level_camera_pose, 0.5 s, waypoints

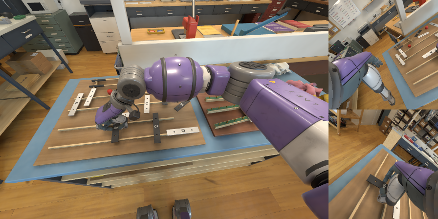R -182 373 198, 0 100 0, -99 0 -16, 10, tips 17 29 107, 18 63 108, 7 44 64, -10 42 56. L -475 149 115, 0 100 0, 14 0 -99, 96, tips 15 12 123, 21 -106 124, 4 -106 125, -13 -107 122. Base. Head -8 52. Camera 411, 0 79 62, 100 0 0
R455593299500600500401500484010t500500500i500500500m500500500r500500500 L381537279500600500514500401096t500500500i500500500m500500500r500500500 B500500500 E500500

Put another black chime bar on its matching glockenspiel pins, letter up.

R486590312500600500401500484000t500507497i501492497m500501499
